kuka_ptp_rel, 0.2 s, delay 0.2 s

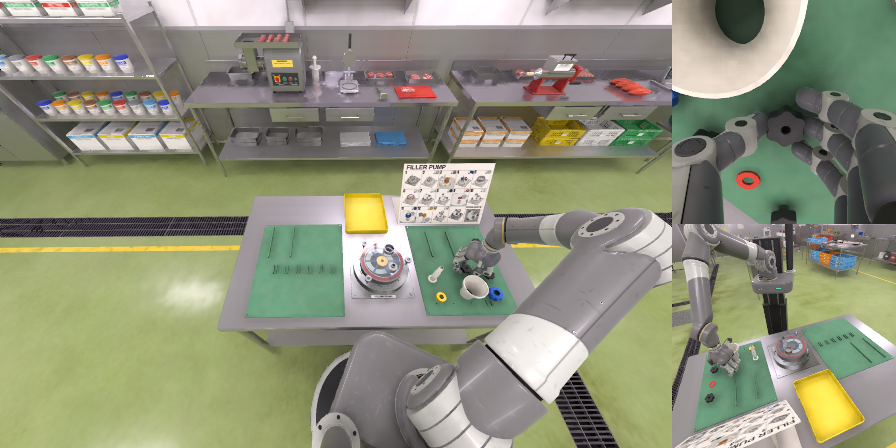R joints 30 59 21 90 -42 43 -81, 633 -149 27, -1 0 -100, 23 97 0, 32, tips 0 -27 176, 30 20 177, 0 28 179, -30 20 177. Torso joints 906. Base. Camera 8 187 911, 55 25 -80, 41 -91 0

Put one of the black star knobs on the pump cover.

PTP_REL {A1 0.06, A2 -0.62, A3 0.20, A4 0.19, A5 0.10, A6 0.50, A7 -0.23}
GRIP(16.4)
